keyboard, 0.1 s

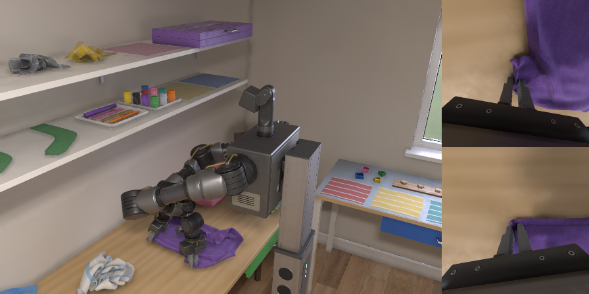R -312 1136 1604, -41 90 13, 30 0 95, 11. L -102 1136 1418, 0 100 1, 81 -1 59, 12. Base. Camera 1152, 1 38 92, 100 -2 0

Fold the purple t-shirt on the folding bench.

R> w1 x3 L> d1 w1 x3
